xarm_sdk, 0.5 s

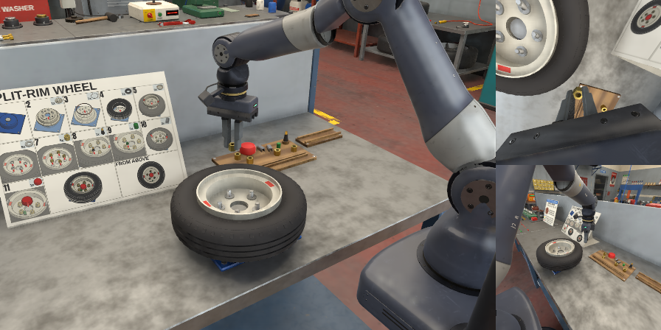R 577 179 133, 1 0 -100, 84 54 0, 16. Base. Camera -202 661 573, 73 -49 -48, -55 -83 2
arm.set_servo_cartesian([576.9, 179.1, 132.5, 179.8, 0.3, 122.5])
arm.set_gripper_position(126)
base.move(0.0, 0.0, 0.0)

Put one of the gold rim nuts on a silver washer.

arm.set_servo_cartesian([503.7, 229.6, 136.0, 180.1, -0.1, 173.6])
arm.set_gripper_position(0)
